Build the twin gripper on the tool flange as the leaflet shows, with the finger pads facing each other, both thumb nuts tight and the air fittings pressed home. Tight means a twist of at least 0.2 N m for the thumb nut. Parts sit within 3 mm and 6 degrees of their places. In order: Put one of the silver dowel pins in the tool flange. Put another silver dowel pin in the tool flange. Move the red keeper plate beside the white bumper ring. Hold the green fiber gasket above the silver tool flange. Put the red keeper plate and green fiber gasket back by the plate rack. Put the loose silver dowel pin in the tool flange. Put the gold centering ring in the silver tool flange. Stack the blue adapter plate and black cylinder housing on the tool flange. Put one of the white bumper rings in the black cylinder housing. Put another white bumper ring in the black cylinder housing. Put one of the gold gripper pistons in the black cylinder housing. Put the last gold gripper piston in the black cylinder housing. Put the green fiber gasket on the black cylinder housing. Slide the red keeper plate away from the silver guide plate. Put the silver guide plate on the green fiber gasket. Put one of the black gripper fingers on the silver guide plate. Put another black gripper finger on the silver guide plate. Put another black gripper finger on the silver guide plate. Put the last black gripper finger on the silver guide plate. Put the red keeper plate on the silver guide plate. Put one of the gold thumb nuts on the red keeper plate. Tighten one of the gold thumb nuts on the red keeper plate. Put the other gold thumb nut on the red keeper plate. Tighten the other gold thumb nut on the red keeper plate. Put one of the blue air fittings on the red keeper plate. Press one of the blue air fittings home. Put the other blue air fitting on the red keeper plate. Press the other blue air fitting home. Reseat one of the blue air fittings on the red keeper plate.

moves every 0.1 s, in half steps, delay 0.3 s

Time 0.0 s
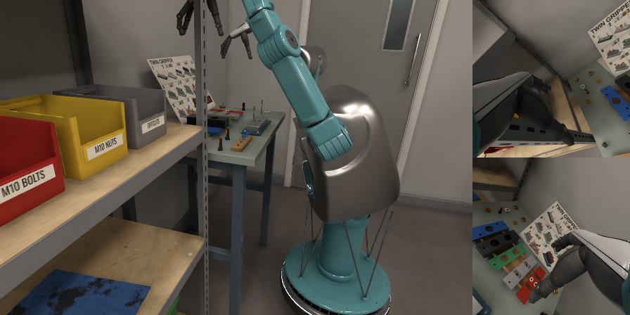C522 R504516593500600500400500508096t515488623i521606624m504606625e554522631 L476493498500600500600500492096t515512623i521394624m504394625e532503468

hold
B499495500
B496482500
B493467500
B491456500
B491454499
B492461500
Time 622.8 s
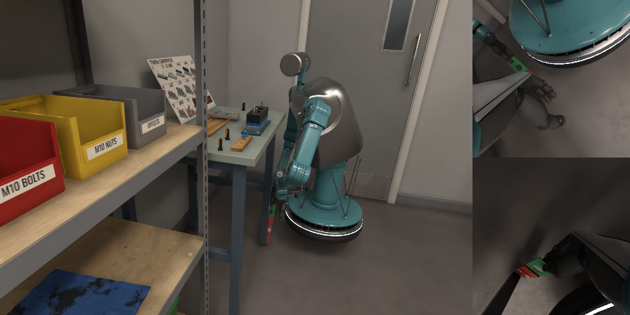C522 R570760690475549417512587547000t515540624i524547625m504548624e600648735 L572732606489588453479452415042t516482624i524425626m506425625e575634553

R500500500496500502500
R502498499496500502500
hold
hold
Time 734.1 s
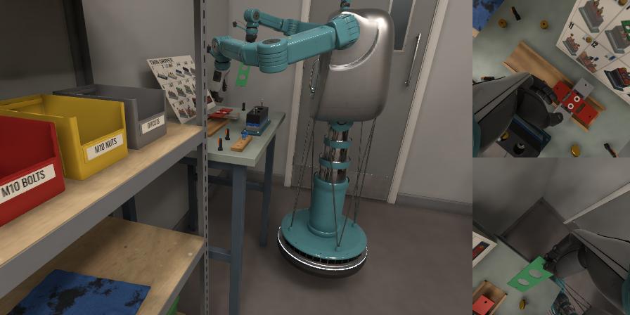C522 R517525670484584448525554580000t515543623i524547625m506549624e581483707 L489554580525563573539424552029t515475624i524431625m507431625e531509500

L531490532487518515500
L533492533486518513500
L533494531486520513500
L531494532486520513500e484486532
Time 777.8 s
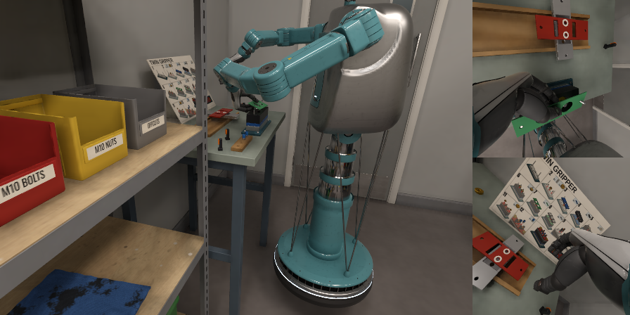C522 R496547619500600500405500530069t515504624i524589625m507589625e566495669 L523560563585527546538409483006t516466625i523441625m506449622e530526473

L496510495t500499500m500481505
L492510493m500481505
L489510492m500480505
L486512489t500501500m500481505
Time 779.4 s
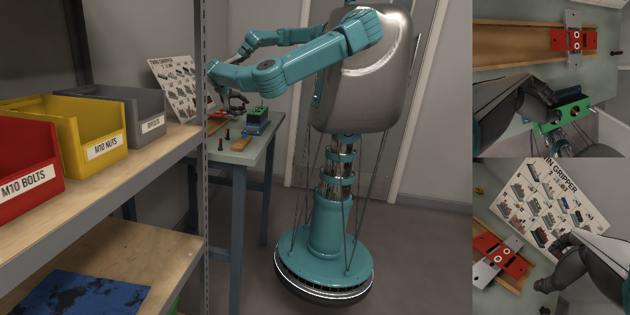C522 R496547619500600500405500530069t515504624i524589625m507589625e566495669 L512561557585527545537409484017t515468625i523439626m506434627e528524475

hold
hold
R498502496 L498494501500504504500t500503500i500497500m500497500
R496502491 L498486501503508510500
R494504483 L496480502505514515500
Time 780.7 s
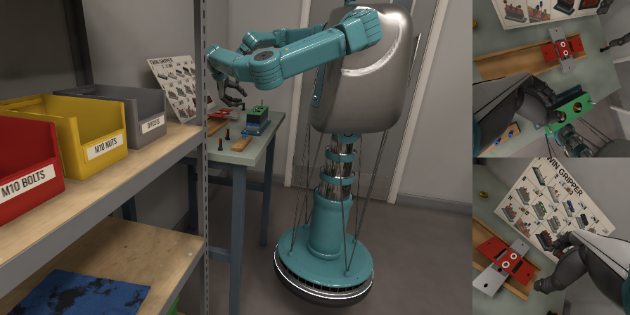C522 R494549612500600500405500531069t515504624i524589625m507589625e561496664 L509553555585544530552420470021t515471625i523436626m506435626e525518475

R493510481 L498484483503520521500
R492510479 L498486483503520521500
R490510480 L498486481505518520500
R490510480 L499488480505518520500
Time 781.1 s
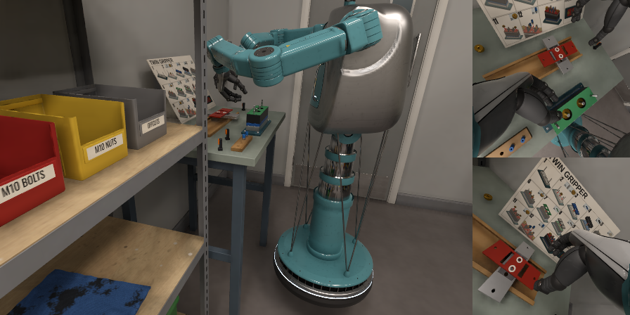C522 R492551607500600500405500531069t515504624i524589625m507589625e557497661 L509549552580557520559431459021t515471625i523436626m506435626e525515472

R492512479500502500500 L499490479505520520500
R492512479 L497492479505520520500e504488476
R492512479 L495494480505518520500
R492512479 L497496479505518520500
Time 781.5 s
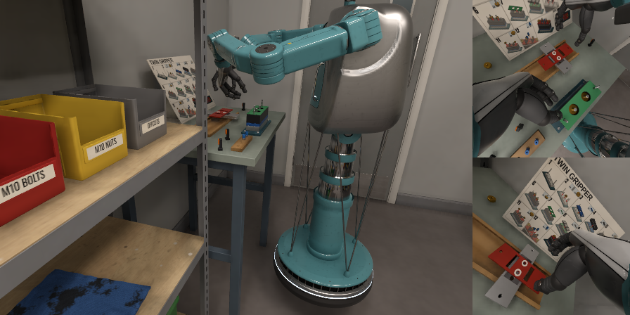C522 R490553602500600500405500531069t515504624i524589625m507589625e553499656 L508547547571570509563443447021t515471625i523436626m506435626e526513467

R493512481 L497496479506520522500
R493514481 L496496478504520522500
R493514481 L494498478503518521500
R493514481 L494500478505518520500
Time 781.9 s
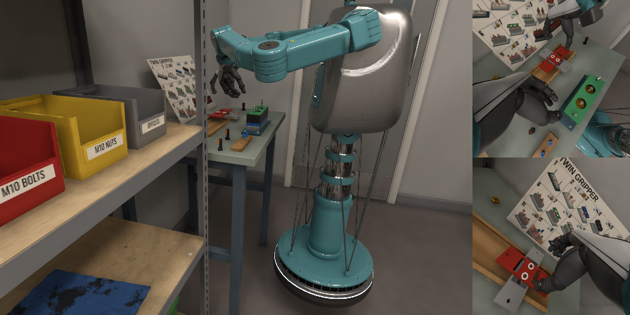C522 R488556598500600500405500531069t515504624i524589625m507589625e550500652 L507546542560580503562455436021t515471625i523436626m506435626e527511462

R493514481 L495500480505520520500
R494514483 L494502478505518520500
R494516483e490502485 L494502478505518520500
R494518483 L494502478503520521500
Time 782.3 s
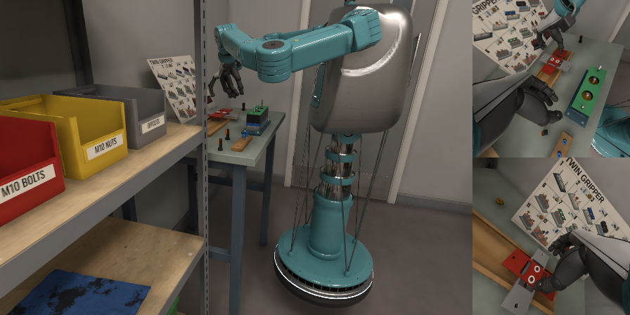C522 R487558594500600500405500532069t515504624i524589625m507589625e548502650 L505546538548587499559466427021t515471625i523436626m506435626e528511458

R493518486500502500500 L494502478503520521500
R493518486 L495504480505518520500
R494518487 L493504481505518520500
R496520487 L492504479506518522500
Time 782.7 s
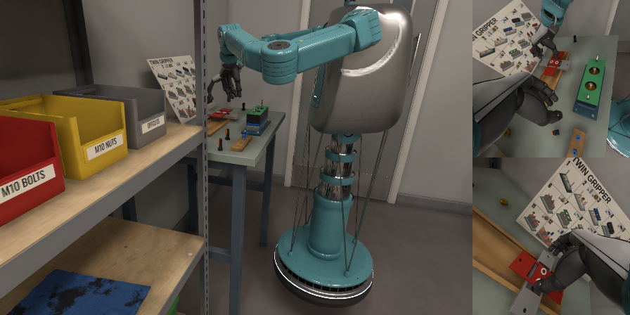C522 R485562590500600500405500531069t515504624i524589625m507589625e546503646 L504546533534594496552477418021t515471625i523436626m506435626e531511452

R497522488 L492504479506518522500
R497522490 L490506480503520521500
R497522493 L491506482503518521500
R496518497 L493506486503514516500
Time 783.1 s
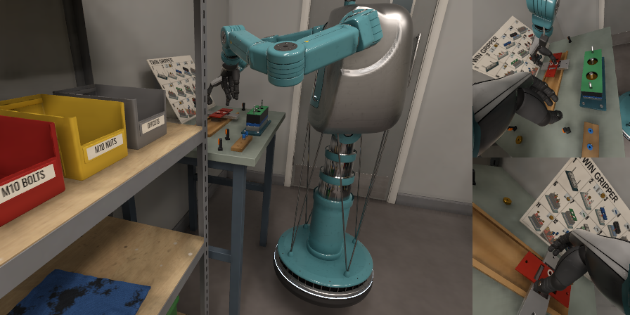C522 R484567587500600500405500532069t515504624i524589625m507589625e545506642 L501547528516599496542490410021t515471625i523436626m506435626e536512445

R499514498 L495504489503510510500
L497502495503506505500
hold
R500500500
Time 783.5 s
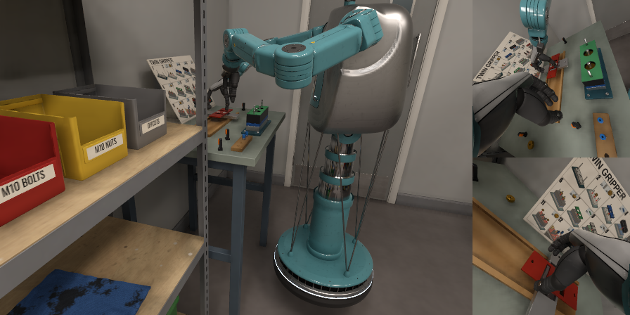C522 R483571586500600500405500532069t515504624i524589625m507589625e544509640 L499548525502600497531497405021t515471625i523436626m506435626e539512442

hold
R500502500t500503500i500497500m500498500
R497508499t501505500i500498500
R496516497501498502500t500502500
R497522499t500506500i500497500m500497500
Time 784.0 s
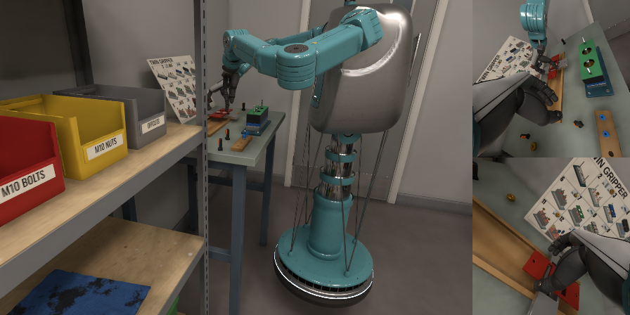C522 R483572586500600500405500532069t515504624i524589625m507589625e544509640 L499549524500600498530498405021t515471625i523436626m506435626e540512441

R500522500t500499500i500499500m500499500
R500520500
R500516500
R500512500
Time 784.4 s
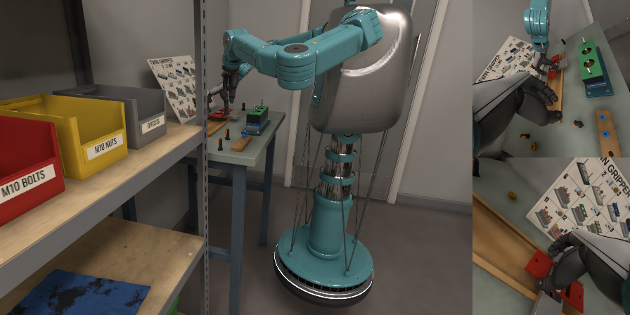C522 R483575586499600500405499531062t515509624i524586625m507586625e545511639 L499549524500600498530498405021t515471625i523436626m506435626e540512441

R500508500
R500504500
R500502500
Rt500503500i500497500m500497500
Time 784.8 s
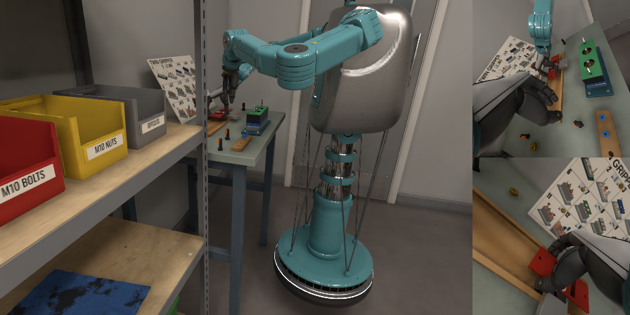C522 R483578586499600500405499531064t515507624i524586625m507586625e545513639 L499549524500600498530498405021t515471625i523436626m506435626e540512441

Rt500505500i500495500m500495500
hold
Rt500505500i500496500m500495500
Rt500502500i500499500m500499500
Rt501511499i500495500m500495499
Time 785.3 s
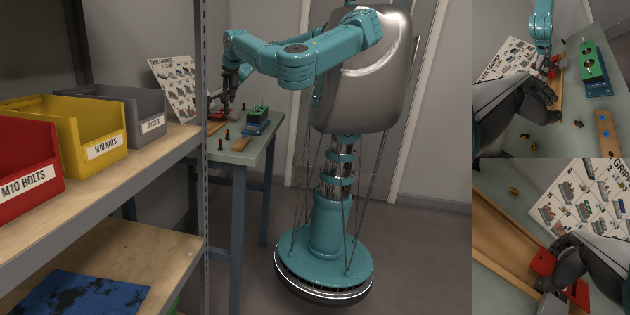C522 R483579585499600500405499531060t515509624i524584625m507584625e545513638 L499549524500600498530498405021t515471625i523436626m506435626e540512441

Rt501520497i499491499m499491498
Rt501522497i499489499m499489498
Rt501520497i499488499
Rt501516498i500491499m500491499
Rt501512499i500493499m500493499
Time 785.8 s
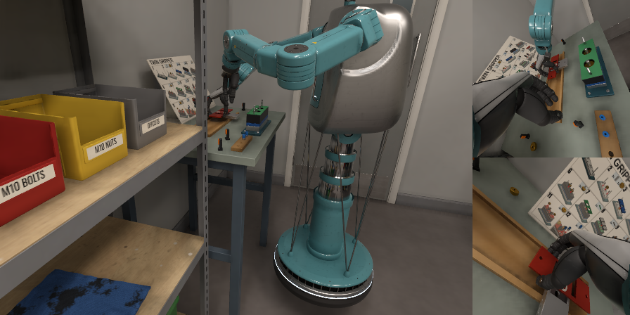C522 R483579586499600500405499531051t515514624i524580625m507580625e545513638 L499549524500600498530498405021t515471625i523436626m506435626e540512441

Rt500509499i500495499m500495499
Rt500507499i500496499m500496499
Rt500505500i500497500m500497500
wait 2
R498500496t500508499m500496499e496492495
R497500493i499496500
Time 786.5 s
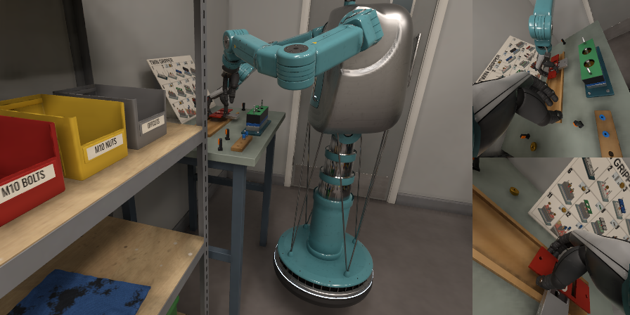C522 R483579586499600500405499531052t515513624i524580625m507580625e545513638 L499549524500600498530498405021t515471625i523436626m506435626e540512441

R496498487500496500500
R497496484500490500500t501508499
R496496482500482500500
R498496481500474500500
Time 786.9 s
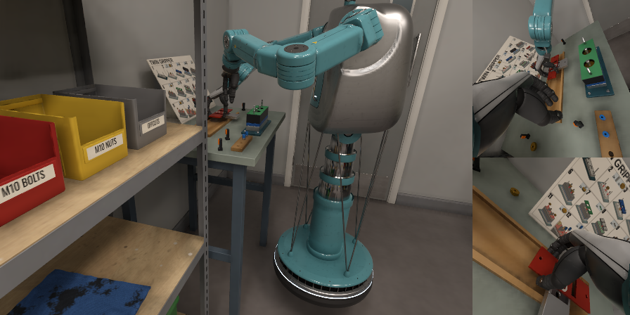C522 R483579585500600500405500531052t515513624i524580626m507580625e544512638 L499549524500600498530498405021t515471625i523436626m506435626e540512441

R500498482498470501500
R501498484498470501500t500507500
R501500484500470500500
R501500484500470500500
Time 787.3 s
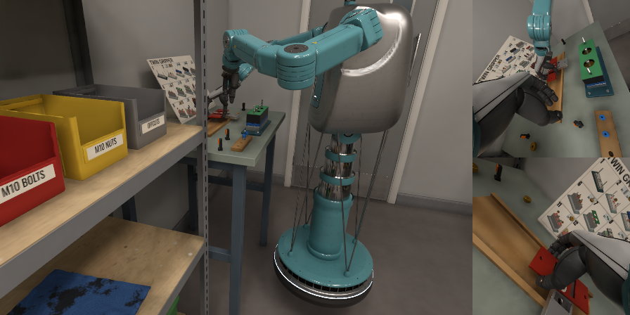C522 R482578580499600500401499513052t515513624i523580626m507580625e544511638 L499549524500600498530498405021t515471625i523436626m506435626e540512441

R504500485500470500500i500497500
R506498484500470500500e499486507
R507498483500470500500
R506498484500470500500t500508499i500496499
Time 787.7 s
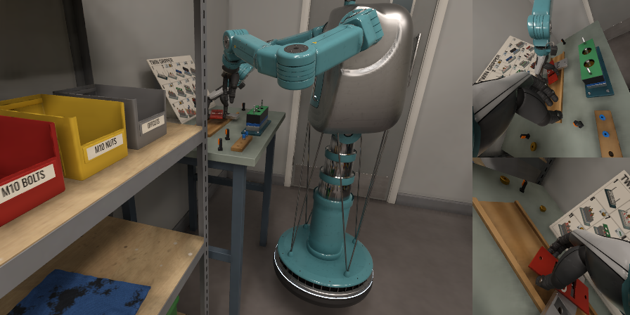C522 R482578577499600500400499490052t515512625i523580626m507580625e545510640 L499549524500600498530498405021t515471625i523436626m506435626e540512441

R508502485500470500500
R507500488500470500500
R509498487498468501500
R509498487498468501500
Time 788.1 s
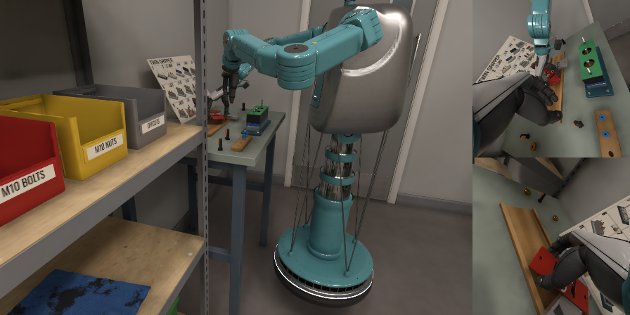C522 R484578573499600500405499468052t515513624i524580625m507580625e545508641 L499549524500600498530498405021t515471625i523436626m506435626e540512441

R509500487500470500500
R510500489500470500500
R512498488499470498500e495480498
R513500489499470498500
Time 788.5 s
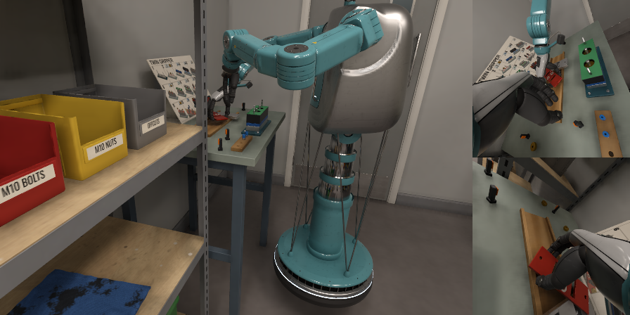C522 R486578571499600499414499449052t515513624i524580625m507580625e545507642 L499549524500600498530498405021t515471625i523436626m506435626e540512441

R513500489500470500500
R512500492500470500500
R513498494500470500500
R511498495500470500500
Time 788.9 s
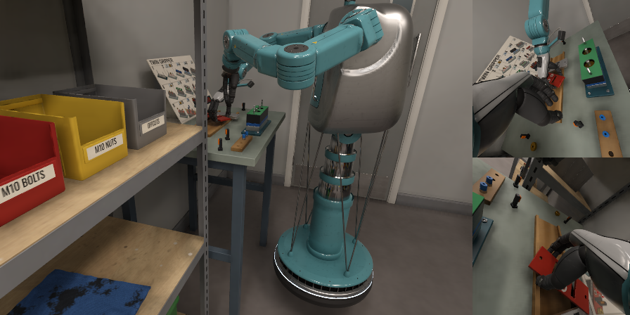C522 R488578568499600499428499431052t515513624i524580625m507580625e544503641 L499549524500600498530498405021t515471625i523436626m506435626e540512441

R511498495500470500500
R511500495500468500500
R510500497500468500500
R511500499500470500500
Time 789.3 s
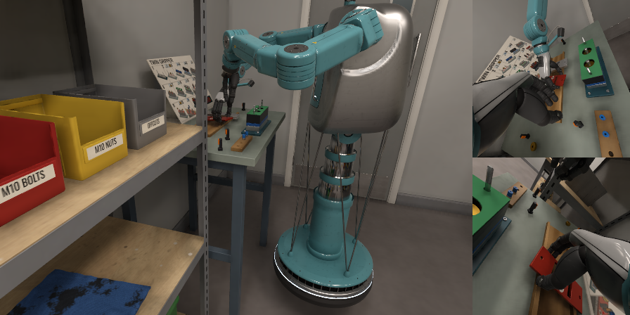C522 R491578567500600499445499416052t515513624i524580625m507580625e543502641 L499549524500600498530498405021t515471625i523436626m506435626e540512441

R509498500500476500500e501508497
R506500499500482500500
hold
hold
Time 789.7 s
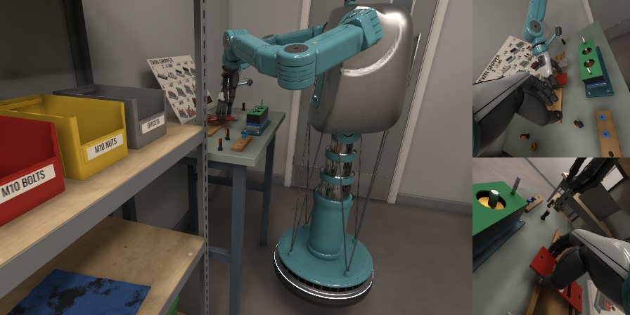C522 R493578566500600499465499406052t515513624i524580625m507580625e544505640 L499549524500600498530498405021t515471625i523436626m506435626e540512441

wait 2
R501502502
R500506500
R500510500
R500510500
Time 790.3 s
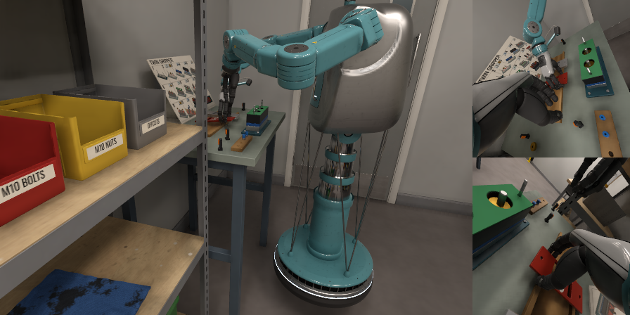C522 R494578566500600499471499404052t515513624i524580625m507580625e544506640 L499549524500600498530498405021t515471625i523436626m506435626e540512441

R500510500
R500510500
R500508500
R500508500t499506500i500498500m500498500
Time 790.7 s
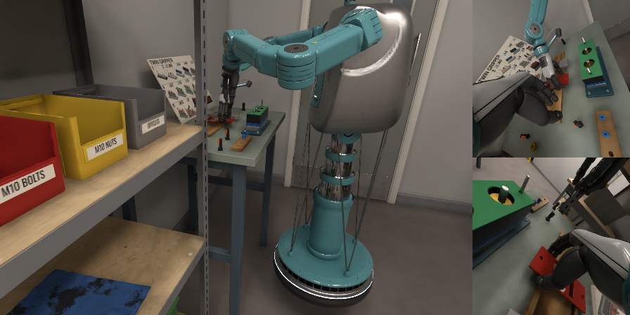C522 R494580566500600499471499404052t515513624i524580625m507580625e544507640 L499549524500600498530498405021t515471625i523436626m506435626e540512441

Rt500502500i500499500m500499500
Rt500499500i500501500m500501501
Ri500502500m500502501
Rt500499500i500503500m500504501
Rt500499500i500503500m500505501
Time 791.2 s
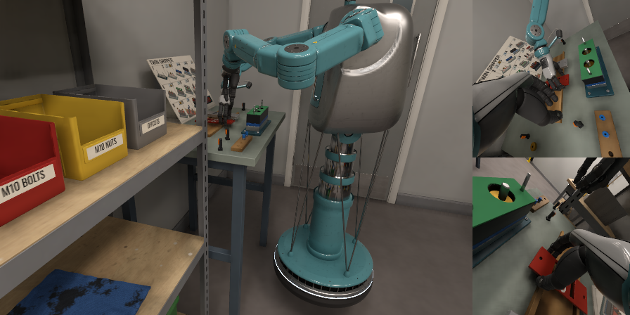C522 R494581566499600498471498404053t515511624i524579625m507579624e544508639 L499549524500600498530498405021t515471625i523436626m506435626e540512441

Rt500495500i500506500m500509501
Rm500511501
Rt500497500i500504500m500512501
Rm500511501
Rm500510501
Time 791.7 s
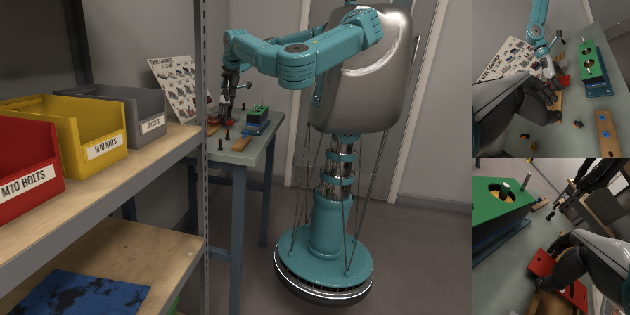C522 R494581566499600498471498404060t515508624i524585625m507581624e544508639 L499549524500600498530498405021t515471625i523436626m506435626e540512441

Rm500508502
hold
hold
R500498500502498499500t500499500i500502500m499507501
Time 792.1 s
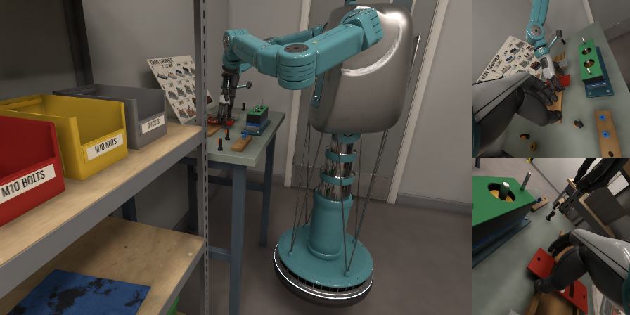C522 R494581566499600498470498404067t515506624i524587625m507588624e544508639 L499549524500600498530498405021t515471625i523436626m506435626e540512441

R501488502
R500474509m500504500
R497462517m500496500
R495464527m501494499
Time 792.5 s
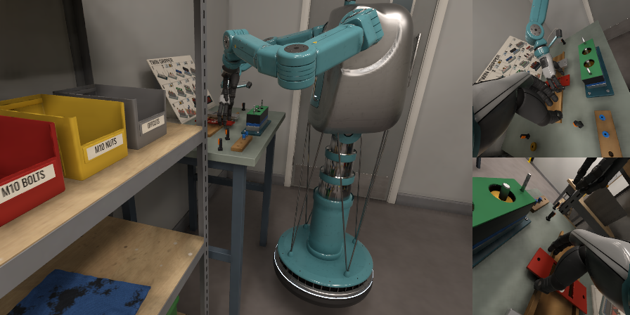C522 R494580566499600499471498404072t515505624i524588625m506595626e544508640 L499549524500600498530498405021t515471625i523436626m506435626e540512441

R493470532
R493478537e508484521
R492484539m500499500
R489490543
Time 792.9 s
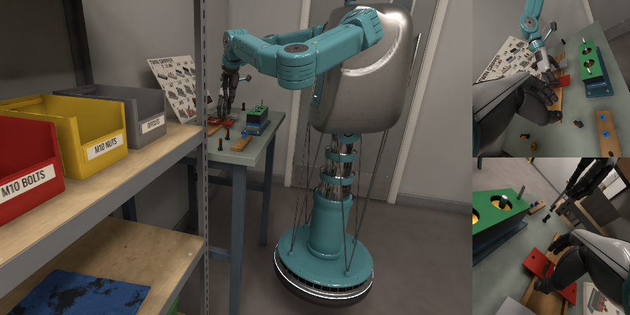C522 R493573570499600499471499404070t515505624i524589625m506591625e545504643 L499549524500600498530498405021t515471625i523436626m506435626e540512441

R489494543
R490496545m500499500
R492500544
R492502544502500499500
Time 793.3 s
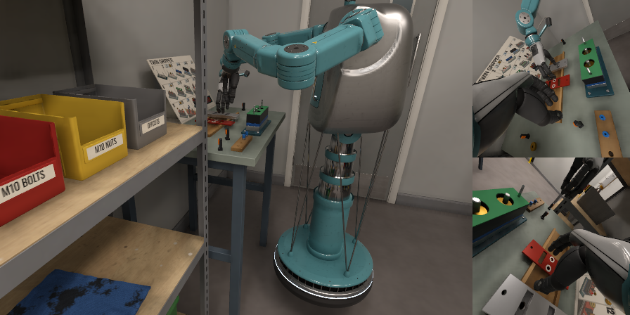C522 R491570579499600499471499404070t515505624i524589625m507590625e547502648 L499549524500600498530498405021t515471625i523436626m506435626e540512441

R491506542
R489508543
R491512542e506502508
R495514531
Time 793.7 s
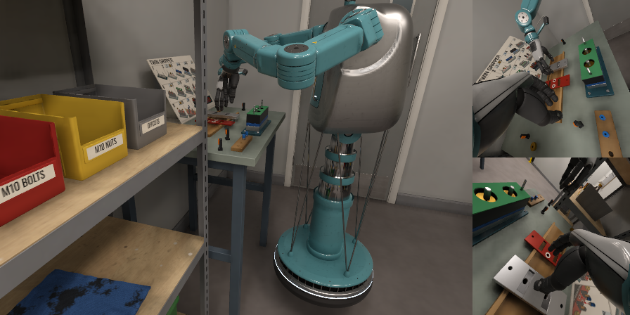C522 R489570589500600499471499404069t515505624i524589625m507589625e550503651 L499549524500600498530498405021t515471625i523436626m506435626e540512441

R495512518
R497508508
hold
hold
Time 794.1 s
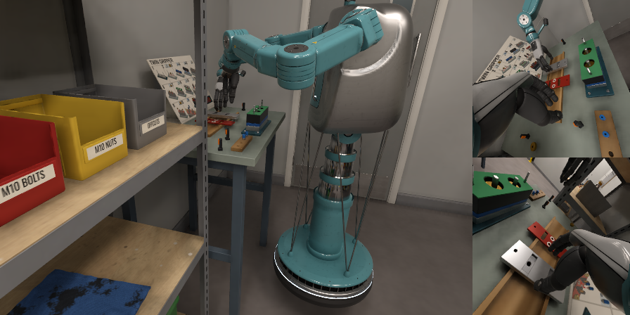C522 R488572596500600499471499404069t515505624i524589625m507589625e551504653 L499549524500600498530498405021t515471625i523436626m506435626e540512441

hold
R497510499502498499500t500503500i500498500m500499500
R496520497t501507500i500496500m500497500
R496524497t500502500i500498500m500499500
R497524499t500499500i500501500
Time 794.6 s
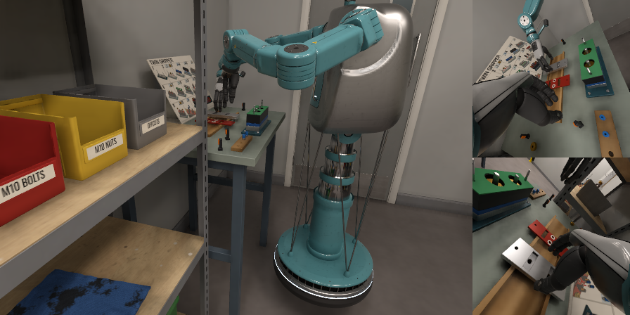C522 R487573597500600499471499404069t515505624i524589625m507589625e552505653 L499549524500600498530498405021t515471625i523436626m506435626e540512441

R500522500i500501500
R501516502i500501500
R500510500
R500506500
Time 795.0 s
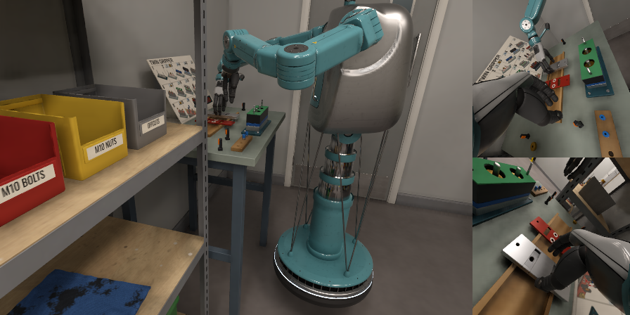C522 R487578597500600500472500404064t515508624i524587625m507588625e551508651 L499549524500600498530498405021t515471625i523436626m506435626e540512441

hold
hold
Rt500503500i500496500m500497500
Rt500505500i500494500m500492500
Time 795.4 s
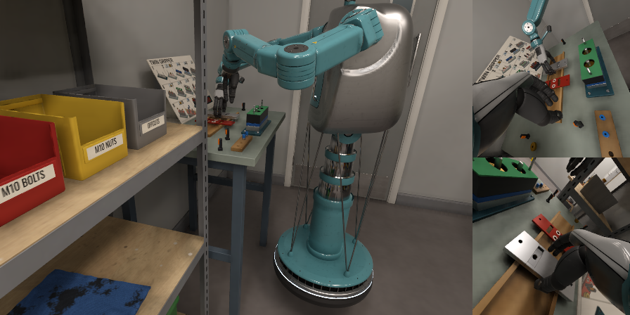C522 R487580597500600500472500404066t515506624i524587625m507588625e551509650 L499549524500600498530498405021t515471625i523436626m506435626e540512441

Rm500490500
Rt500505500i500495500m500495500
Rt500504500i500495500m500496500
Ri500498500m500498500
Rt501513499i499495500m500493499
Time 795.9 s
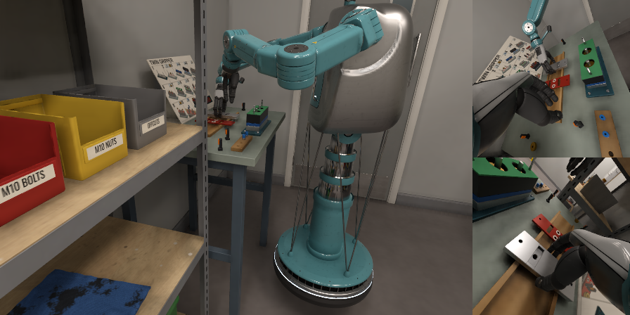C522 R487580597500600500472500404056t515510624i524582625m507580625e551509650 L499549524500600498530498405021t515471625i523436626m506435626e540512441

Rt501523496i499490499m500489497
Rt502526496i499488499m499487497
Rt502527495i499487498m499485496
R499500498t502525495
Rt501524496i499489498m500487497
Rt501522497i499490499m500489498
Rt501520497i500491499
Rt501519497i500492499m500490498
Rt500516498i500493499m500491498
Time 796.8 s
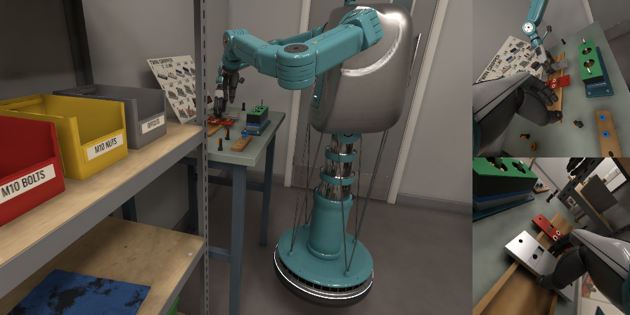C522 R487580597500600500472500404051t515512624i524578625m507578625e551509650 L499549524500600498530498405021t515471625i523436626m506435626e540512441

R500498500m500492498
R500496500t500515498i499494499
R500492500
R500488500
R500482500
R500480500
R500474500
R500474500t501517498i500493499m499491498
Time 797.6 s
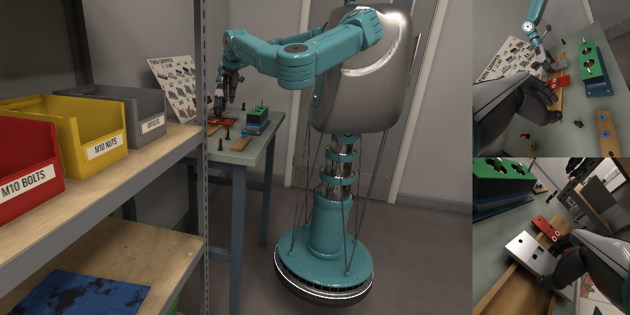C522 R487579597500600500472500404051t515512624i524578625m507578625e551509650 L499549524500600498530498405021t515471625i523436626m506435626e540512441

R500482500
hold
hold
hold
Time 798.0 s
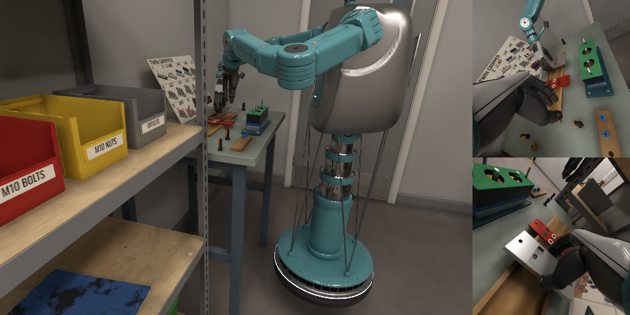C522 R487574597500600500472500404051t515512624i524578625m507578625e551507652 L499549524500600498530498405021t515471625i523436626m506435626e540512441

R502490499
R502482499
R501474497
R503468496500502500500e499476507
R505464496500512500500
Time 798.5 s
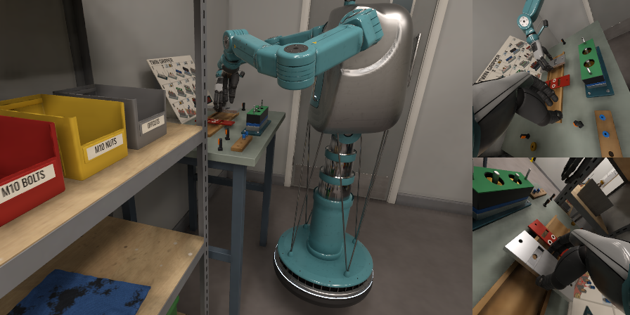C522 R487573597500600500472500404051t515512624i524578625m506578625e551506652 L499549524500600498530498405021t515471625i523436626m506435626e540512441

R508464494500522500500
R512468492500528500500
R514470491500528500500
R514470489500528500500
